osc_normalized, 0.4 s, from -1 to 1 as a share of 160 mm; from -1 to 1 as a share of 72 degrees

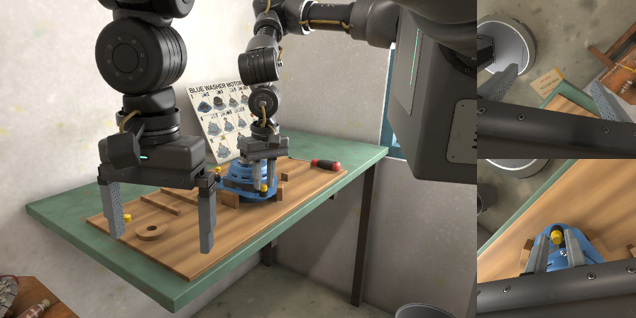R 397 -204 84, 0 0 -100, 76 65 0, 25. L 420 271 205, 0 0 -100, 100 1 0, 110. Base. Camera 217 611 430, 27 -91 -32, -96 -29 -1

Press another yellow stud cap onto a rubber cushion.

[-0.001, -0.001, 0.120, 0.000, 0.000, 0.000, 0.55, 0.000, 0.000, 0.000, 0.000, 0.000, 0.000, -1.00, 0.000, 0.000, 0.000]
